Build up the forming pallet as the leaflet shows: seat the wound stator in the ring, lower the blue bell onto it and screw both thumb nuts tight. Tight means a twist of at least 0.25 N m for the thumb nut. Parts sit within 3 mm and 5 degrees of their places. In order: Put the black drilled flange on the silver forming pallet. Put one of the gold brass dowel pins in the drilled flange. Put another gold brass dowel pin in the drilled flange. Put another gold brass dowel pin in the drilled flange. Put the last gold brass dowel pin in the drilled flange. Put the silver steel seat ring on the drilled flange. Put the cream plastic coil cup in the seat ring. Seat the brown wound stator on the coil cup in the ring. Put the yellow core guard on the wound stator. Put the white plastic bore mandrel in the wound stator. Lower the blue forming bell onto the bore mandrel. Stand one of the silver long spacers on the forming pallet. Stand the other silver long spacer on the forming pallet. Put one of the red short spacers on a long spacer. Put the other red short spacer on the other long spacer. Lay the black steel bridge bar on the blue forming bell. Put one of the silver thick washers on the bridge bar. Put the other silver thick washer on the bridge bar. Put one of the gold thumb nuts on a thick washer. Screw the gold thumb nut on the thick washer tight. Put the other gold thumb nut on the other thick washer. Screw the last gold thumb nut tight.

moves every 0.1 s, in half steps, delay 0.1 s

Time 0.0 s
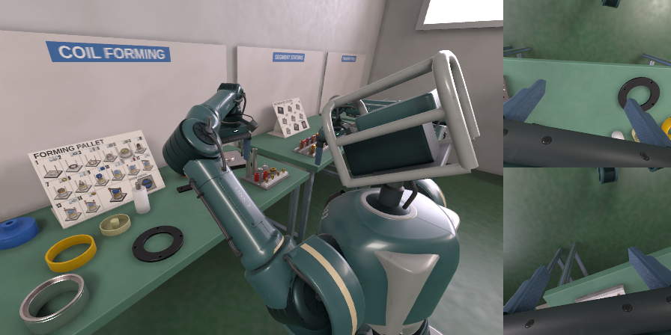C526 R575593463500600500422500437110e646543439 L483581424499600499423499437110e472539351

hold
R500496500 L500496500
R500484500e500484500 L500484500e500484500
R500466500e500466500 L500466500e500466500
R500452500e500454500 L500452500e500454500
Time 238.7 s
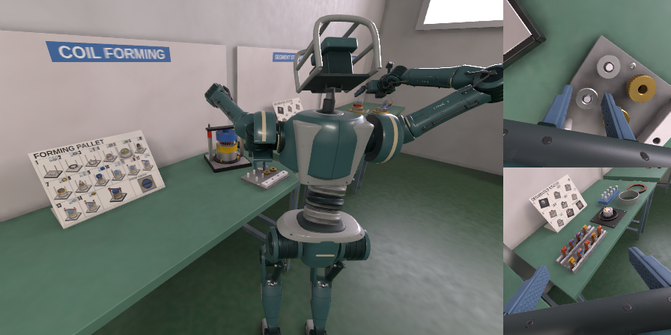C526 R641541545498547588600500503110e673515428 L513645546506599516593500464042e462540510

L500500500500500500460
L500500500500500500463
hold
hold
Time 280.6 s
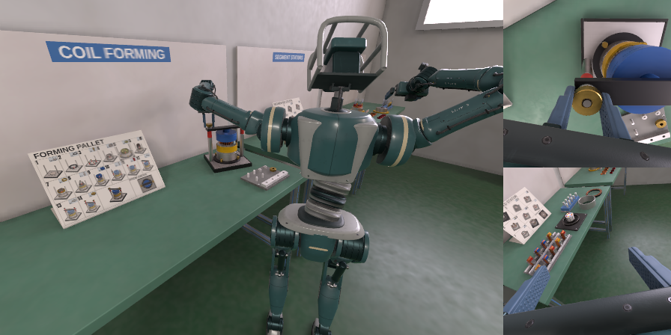C526 R671541529520547586597500478110e673515407 L440592571499600499599501511035e447541496

L500500503504612499500
L500500503503612500500
L500500503502612499500
L500500503502612499500e497516500
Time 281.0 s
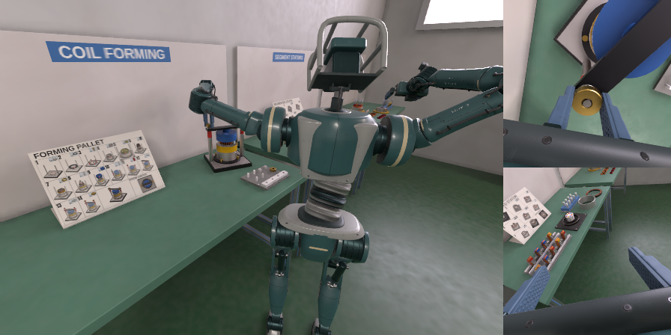C526 R671541529520547586597500478110e673515407 L440592571500600500576500435035e446544496

L500500503504612499500
L500500503503612498500
L500502503503612500500
L500502503503612500500
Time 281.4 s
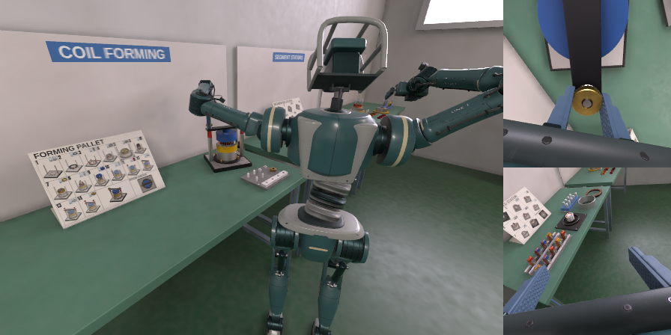C526 R671541529520547586597500478110e673515407 L440592571501600500505500400035e446546496

L500502503503612500500
L500502503504612499500
L500502503504612499500
L500502503504612499500
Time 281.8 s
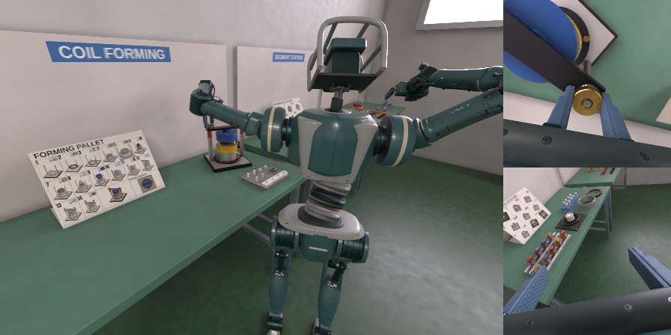C526 R671541529520547586597500478110e673515407 L440593571501600499430500428035e446546497

L500500503503588498500
L500500503503544498500
L500500503503512498500
hold
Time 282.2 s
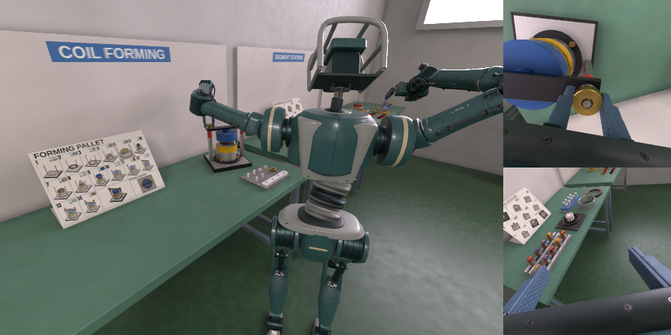C526 R671541529520547586597500478110e673515407 L440593571501600498404500471035e446547497

hold
L501500502502500499510
L500500503502500499508
hold
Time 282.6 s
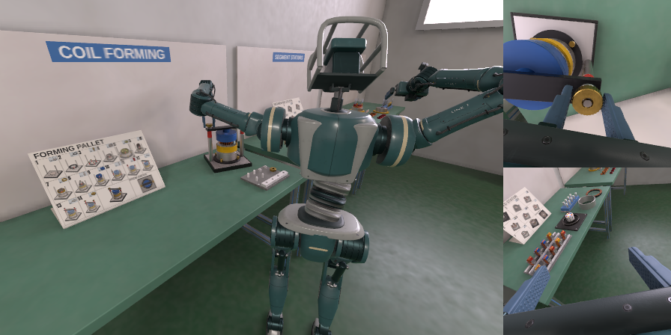C526 R671541529520547586597500478110e673515407 L440593571501600498404500472045e446547497

hold
L502500499502476499500
L502502499499432498500e497508500
L500502500499400498500
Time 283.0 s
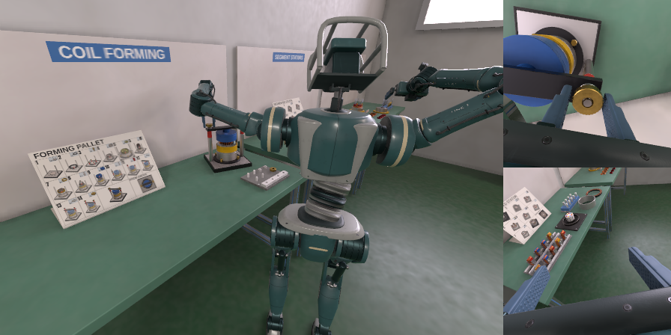C526 R671541529520547586597500478110e673515407 L440593571501600499409501459043e446547497

L498500501499390498500
L500498500500390500500
L500498500498390501500
L500500500497390500500
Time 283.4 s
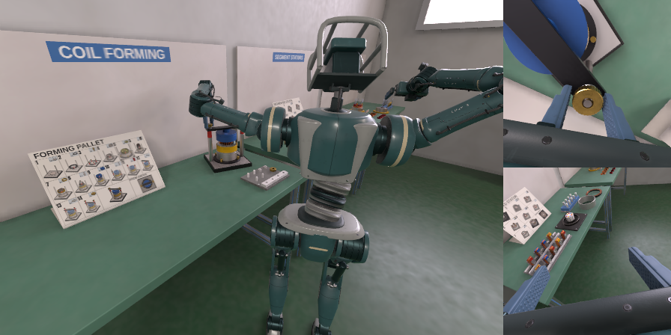C526 R671541529520547586597500478110e673515407 L440593571501600501465501406043e445547496

L500500500499390498500
L500500500499390498500e499502498
L500500500499388498500
L500502500497388500500
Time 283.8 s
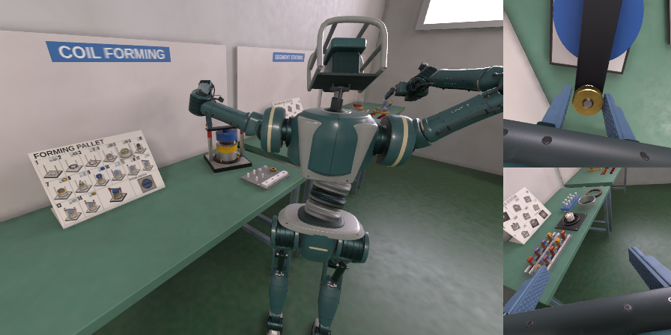C526 R671541529520547586597500478110e673515407 L440593571501600501543500410043e446546496

L500500500498390501500
L500500500498390501500
L500498500500390500500
L500500500499390498500
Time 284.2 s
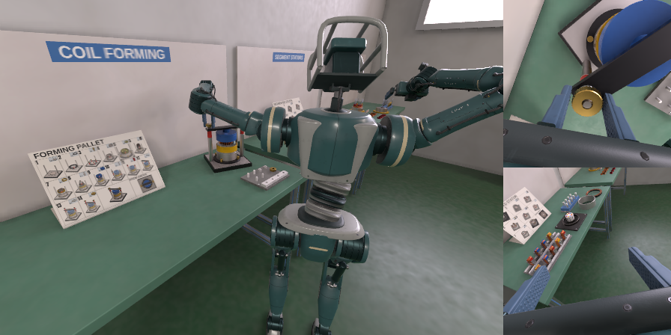C526 R671541529520547586597500478110e673515407 L440593571500600501595501469043e446544496

L500500500499390498500e502494503
L498500501498390501500
L500500500498388501500
L500500500499388498500
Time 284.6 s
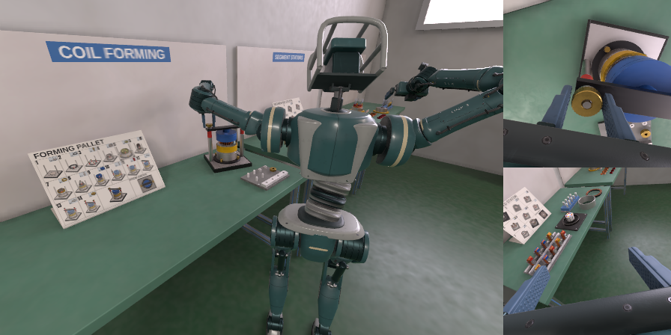C526 R671541529520547586597500478110e673515407 L440593571499600500588501547043e447542496

L500500500499390498500
L500500500500390500500
L500500500498390501500
L500498500499390498500
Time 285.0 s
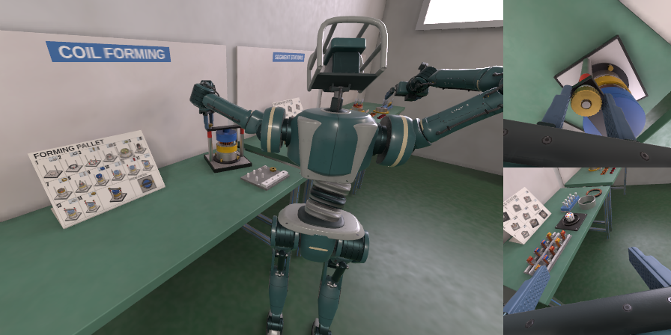C526 R671541529520547586597500478110e673515407 L440593571499600499526501596043e448538496

L500500500499390498500e507488502
L500500500499390498500
L500500500497390500500
L501498502497390500500
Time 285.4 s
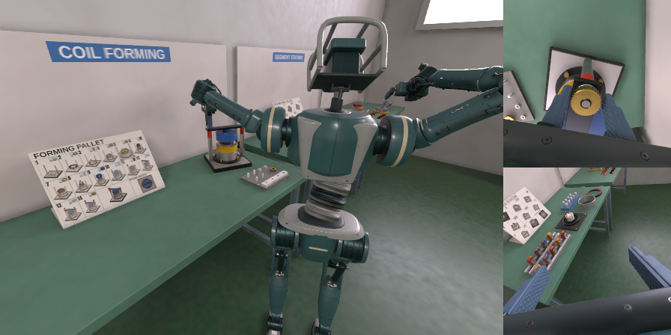C526 R671541529520547586597500478110e673515407 L440593571501600499449501586043e450535497

L502500499500390500500
L500500500500412500500
L500500500500456500500
hold
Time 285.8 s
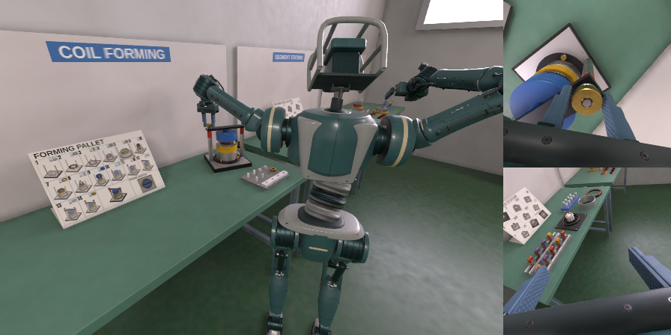C526 R671541529520547586597500478110e673515407 L440593571501600499406501534043e453530498

hold
L500500500500500500479
hold
hold
hold
